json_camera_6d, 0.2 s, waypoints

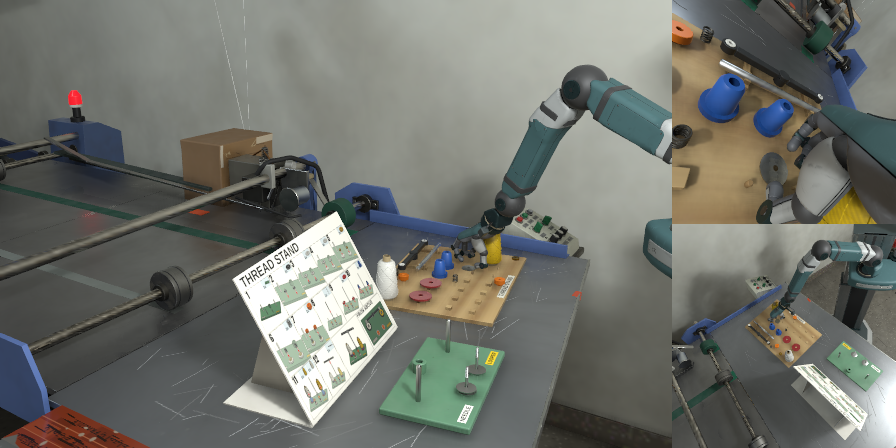R 362 115 1943, 2 95 32, -59 -25 77, 27, tips 17 18 106, 16 76 107, 6 44 74. Base. Camera 757, -2 -95 -32
{"arm": {"position": [0.362, 0.115, 1.943], "rotation": [-0.808, 0.204, -0.553, -0.589, -0.253, 0.767], "gripper": 0.027, "thumb": [0.017, 0.018, 0.106], "index": [0.016, 0.076, 0.107], "middle": [0.006, 0.044, 0.074]}, "base": [0.000, 0.000, 0.000]}

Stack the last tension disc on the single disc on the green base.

{"arm": {"position": [0.362, 0.122, 1.946], "rotation": [-0.808, 0.205, -0.552, -0.589, -0.254, 0.767], "gripper": 0.028, "thumb": [0.016, 0.018, 0.106], "index": [0.016, 0.076, 0.107], "middle": [0.007, 0.044, 0.074]}, "base": [0.000, 0.000, 0.000]}
